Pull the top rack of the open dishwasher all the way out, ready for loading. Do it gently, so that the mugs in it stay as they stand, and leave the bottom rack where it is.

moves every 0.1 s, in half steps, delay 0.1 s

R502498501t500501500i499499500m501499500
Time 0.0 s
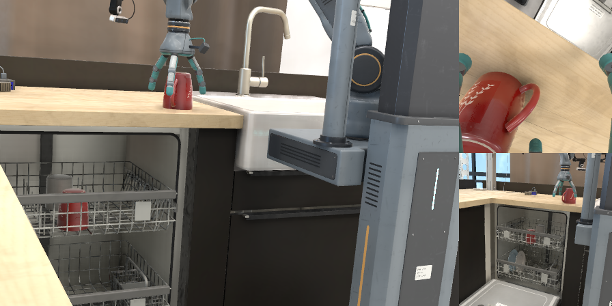C510 R464532664499600500410499456142t500418647i571541647m429541647e531428649

R500498493500502503500t500512500i490494500m510494500
R498496479502508504500
R491494457503514507500t500507500i497499500m503499500
R487494435503522510500t500508502i489493503m511493503
R483496412504528515500t500499500i498499500m502499500
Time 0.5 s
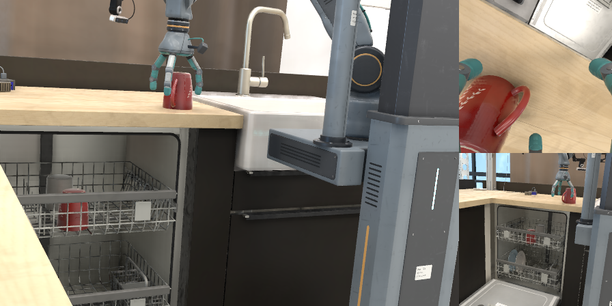C510 R463532659497600501408497462128t500429647i563536647m437536647e531427647

R480498393506534519500t500499499i498499499m502499499
R480502383507538522500t500499499i502501499m498501499
R478504382507540522500t500516501i481489501m519489501
R478510382505540521500t500502500i498499500m502499500
R478516385505540521500t500498499i503502498m497502498
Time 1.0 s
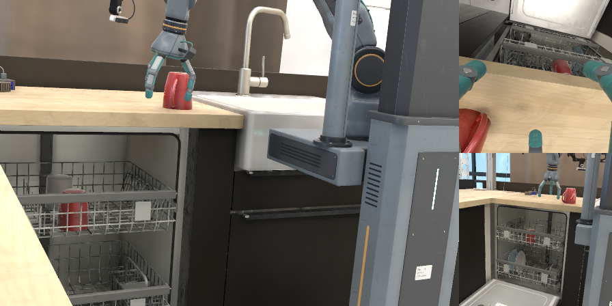C510 R458532636484598509402485488104t500438648i551530649m449530649e533426635

R477528386507540522500i511506498m489506498
R476538388507540522500
R473552393507540522500
R470566400507540522500
R467584418507540522500
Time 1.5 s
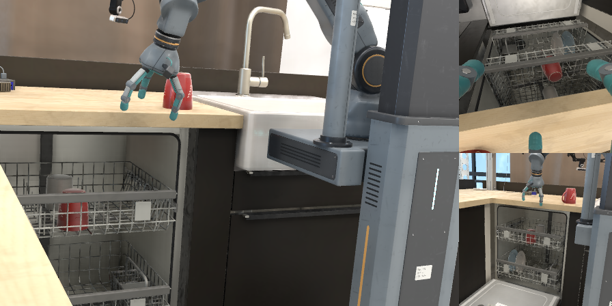C510 R452541611473594522406470516121t500431647i559534647m441534647e528431618

R460596438506540523500
R456606465506540523500
R454610489506540523500
R452608515507540522500
R453604535507540522500
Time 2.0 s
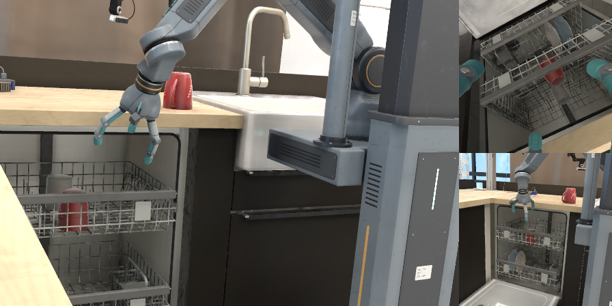C510 R443563601467587536421454541121t500431647i560534647m440534647e515449603

R453596553507540522500
R451590566507540522500
R450584578507540522500
R450580585507540522500
R453570584507538522500
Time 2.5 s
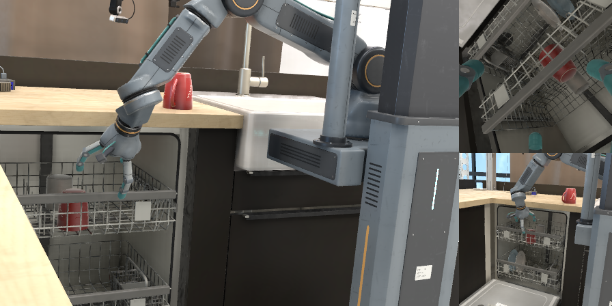C510 R432584613468580551445440559121t500431647i560534647m440534647e502472601

R458558578506532519500
R467542565504526515500
R475528549505518511500
R485516531503512507500
hold
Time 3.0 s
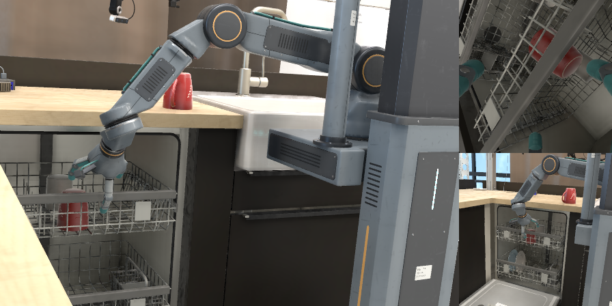C510 R424595627471574560466433566121t500431647i560534647m440534647e494490606

hold
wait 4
R500496503
hold
R502496501
hold
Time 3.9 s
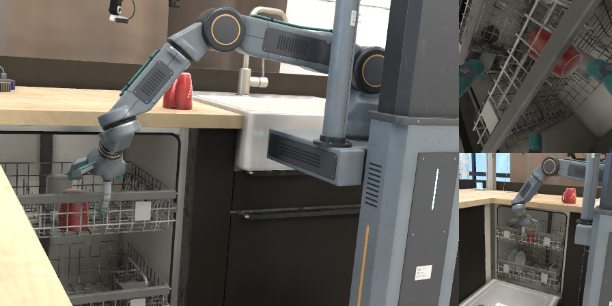C510 R423595629471574561468432566121t500431647i560534647m440534647e493492607

hold
hold
R496508512t500509500i494497500m506497500
R490520525t500514500i490495500m510495500
R485532536i490495500m510495500
R485534538i490494500m510494500
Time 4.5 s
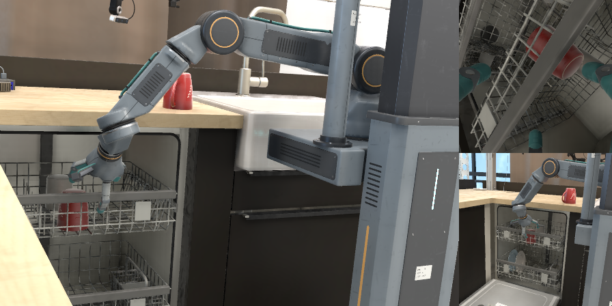C510 R422598631471574561468432566105t500441647i553531647m447531647e493494608

R487532532i490494500m510494500
R490526525t500502500i490494500m510494500
R494518515t500505500i490494500m510494500
R499510509t500508500i490494500m510494500
R499504504t500508500i490494500m510494500
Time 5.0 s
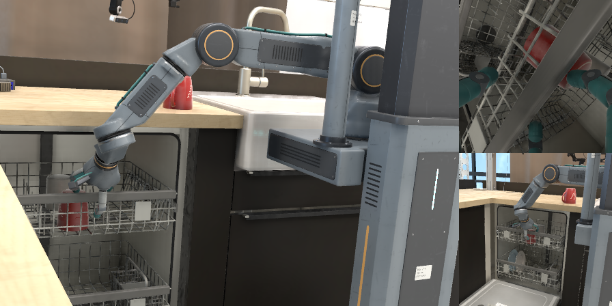C510 R420604637471574561468433566079t500448647i539523647m461523647e491501612

R500502503t500511500i489494500m511494500
Rt500512500i489494500m511494500
Rt500512500i489494500m511494500
Rt500512500i489493500m511493500
Rt500512500i489493500m511493500
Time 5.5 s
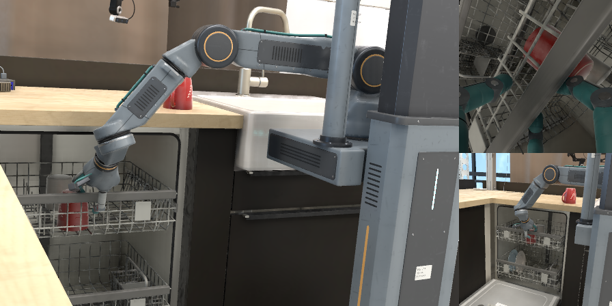C510 R420605637471574561468432566044t500465647i524514647m476514647e491502612

Rt500512500i489494499m511494499
Rt500512500i494497499m506497499
R505498493t500512500i495497499m505497499
R509498484t500503498i493496497m506496497
R516498470t500514491i479486486m521486486
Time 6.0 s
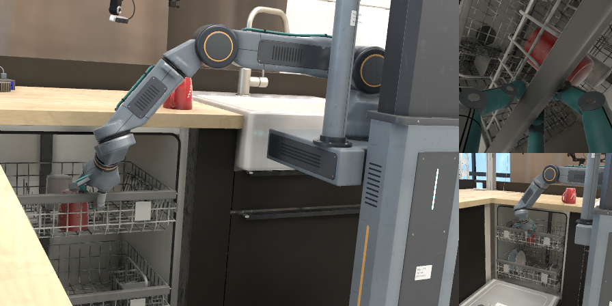C510 R420605637471574561468433566020t500480648i514510647m486510647e491502612

R523498457t500525484i467479473m533479473
R530498440t500529481i468479469m533479469
R535496429i472481473m528481473
R543496415
R548496404t500528483
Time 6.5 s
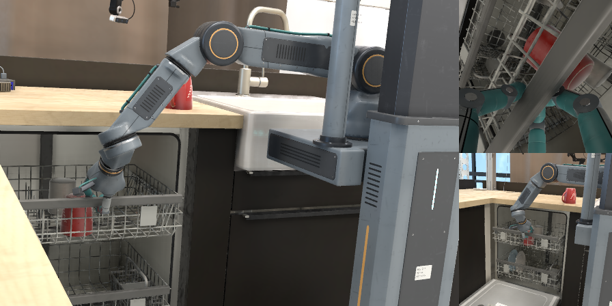C510 R425605625471574560468433567007t500480645i505505642m495505642e493500605

R552496395
R554496389
R554496389
R554496389
R554496389
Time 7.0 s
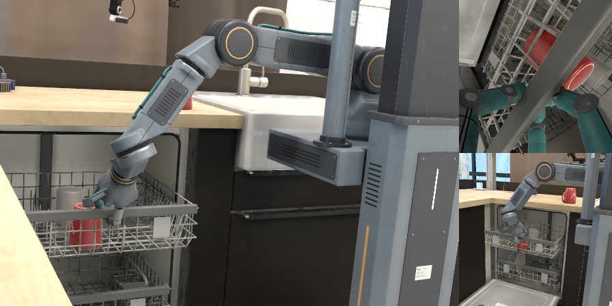C510 R436605604471574560468433567007t500480645i505505642m495505642e499499590

R557496388
R555496390
R553496393
R550496401
R546498410
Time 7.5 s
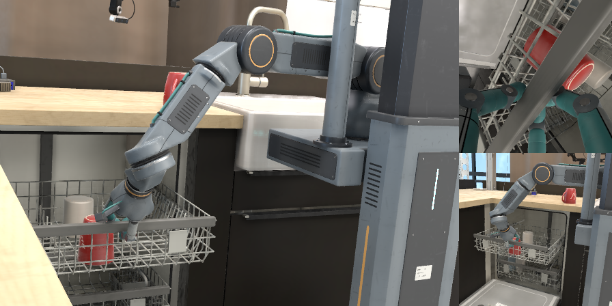C510 R449605576471574560468433567007t500480645i505505642m495505642e509502575

R538498424
R532498437
R523496453
R518496464
R512496479
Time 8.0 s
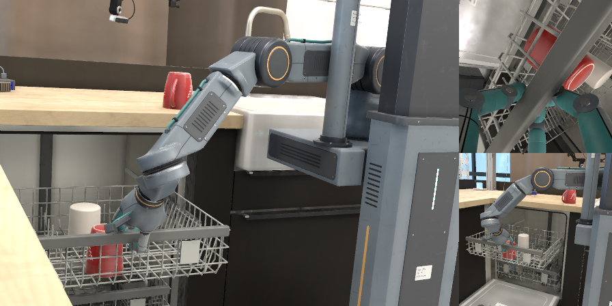C510 R456605561471575560468433567007t500480645i505505642m495505642e516508567

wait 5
R500494503
R499494504
hold
hold
hold
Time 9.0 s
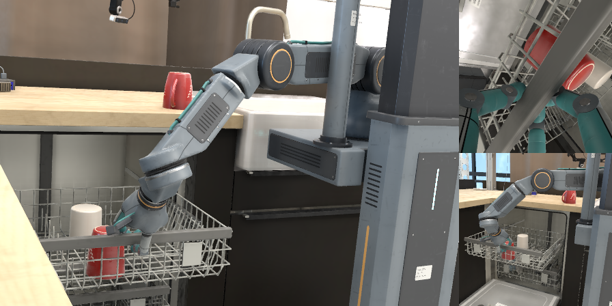C510 R457605559471575560467433567007t500480645i505505642m495505642e517509565

hold
R503494500
R503494495
R506494492
R508494489
R508496489
R508496489
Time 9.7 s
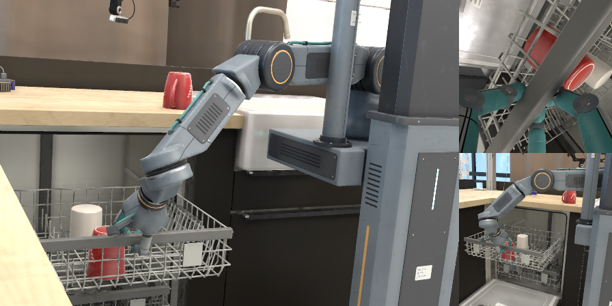C510 R457605558471575560467433567007t500480645i505505642m495505642e518509565

R500498503500500500500
R500496503502500501500
hold
hold
hold
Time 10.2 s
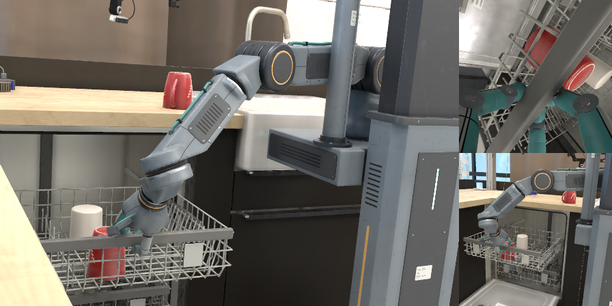C510 R458605557472575560467434567007t500481645i505505642m495505642e518510565

R502496501
Ri473482474m527482474
R502494501503500502500t500517491i483488486m517488486
R500492503t500486503i516507505m484507505
Rt500464504i546524506m454524506
R500492503t500457502i548526505m452526505
R502494504t500461498i544524499m456524499
R502494504t500481498i522512497m478512497
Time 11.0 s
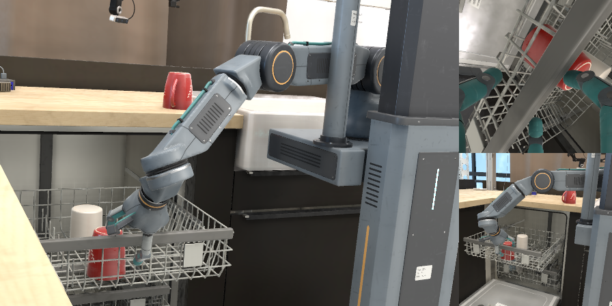C510 R457604557471574561468433567089t500444648i544526649m456526649e518509565

R503484500t500494499i509505498m491505498
R505472493
R509452484
R511438474
R519422462
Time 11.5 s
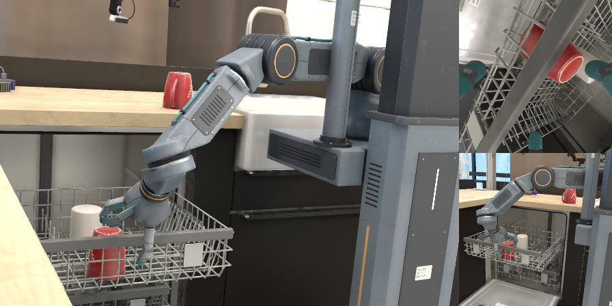C510 R458598556471574561468432566118t500433647i558533647m442533647e519506564

R525410454
R525410454
R523420460
R516440470
R512456476
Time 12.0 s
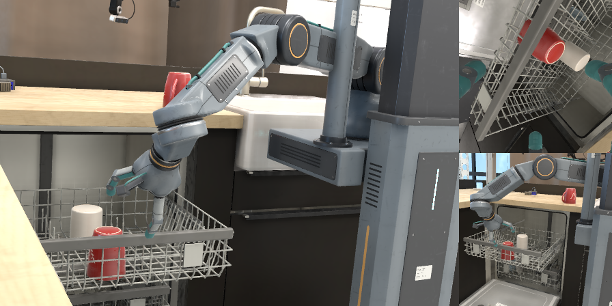C510 R463580546471574561468432566118t500433647i558533647m442533647e524496561

R509474487
hold
hold
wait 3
R500500503
hold
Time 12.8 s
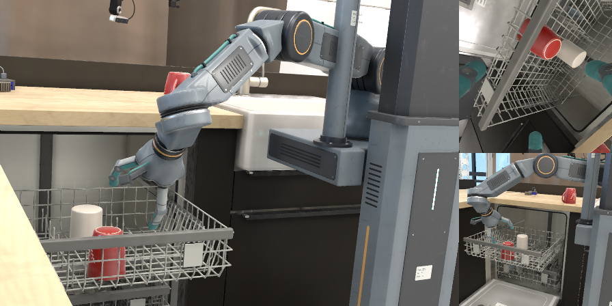C510 R464576543471574561468432566118t500433647i558533647m442533647e526494560

hold
hold
hold
hold
R502498501
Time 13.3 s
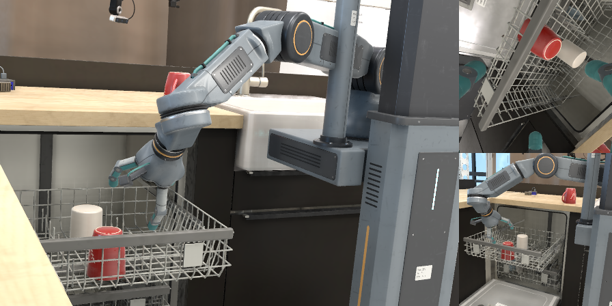C510 R464577543471574561468432566118t500433647i558533647m442533647e525494560

hold
hold
R500498503
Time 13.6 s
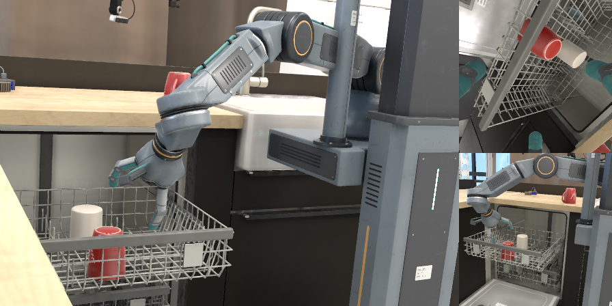C510 R464577543471574561468432566118t500433647i558533647m442533647e526494560

done
